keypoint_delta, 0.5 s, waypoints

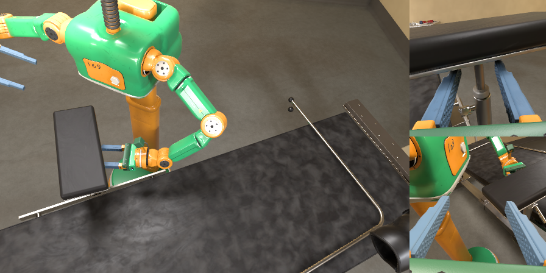R -450 682 633, 95 31 -9, -17 26 -95, 80. L -247 836 451, -100 3 -2, -2 0 100, 48. Camera 1058, 11 83 55, 99 -13 0

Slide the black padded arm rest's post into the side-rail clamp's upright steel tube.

R501500500500500500500500500 L588499501499500500499499500
